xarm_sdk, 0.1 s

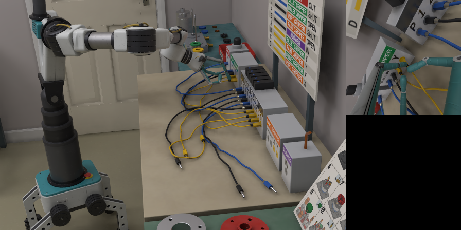R 725 -349 66, 81 -28 -51, -49 16 -86, 13, tips 0 7 196, 14 8 146, -13 8 146. Base. Camera -242 -2065 877, 33 83 -45, 91 -40 -6
arm.set_servo_cartesian([724.6, -348.7, 65.7, -120.9, -0.2, -108.8])
arm.set_gripper_position(64)
arm.move_thumb(0.0, 7.4, 195.5)
arm.move_index(13.7, 8.1, 146.1)
arm.move_middle(-13.4, 8.1, 145.6)
base.move(0.0, 0.0, 0.0)

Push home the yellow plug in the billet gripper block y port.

arm.set_servo_cartesian([730.6, -350.5, 67.4, -120.0, -0.1, -108.9])
arm.set_gripper_position(100)
arm.move_thumb(0.0, -18.6, 204.6)
arm.move_index(13.9, 7.7, 146.7)
arm.move_middle(-13.5, 7.4, 145.4)
base.move(0.2, 0.0, 0.0)
